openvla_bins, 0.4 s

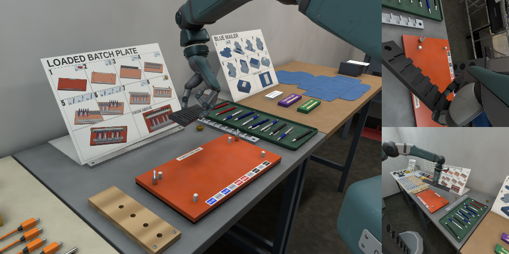R 5 -45 812, -47 87 14, 87 48 -11, 21, tips 15 24 124, 15 74 125, 6 45 62. Base. Camera 460, 5 -90 -42

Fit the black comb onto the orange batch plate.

137 130 120 113 200 110 14 128 128 128 128 128 128 128 128 128 128 128 128
